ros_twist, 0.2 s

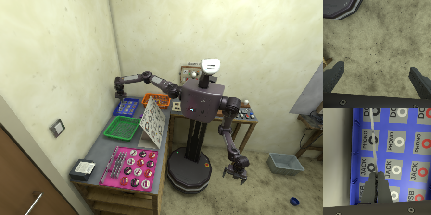R 53 -828 916, -15 -17 -98, -47 88 -8, 2. L 323 368 780, 0 0 -100, 0 100 0, 110. Base. Camera 1045 167 1818, -72 -37 -59, -46 89 0

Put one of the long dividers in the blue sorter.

right_twist: {linear: {x: -0.075, y: -0.036, z: 0.014}, angular: {x: 0.13, y: 0.18, z: -0.43}}
right_gripper: {position: 0.000}
left_twist: {linear: {x: 0.000, y: 0.000, z: 0.000}, angular: {x: 0.00, y: 0.00, z: 0.00}}
left_gripper: {position: 0.110}
cmd_vel: {linear: {x: 0.000, y: 0.000}, angular: {z: 0.00}}
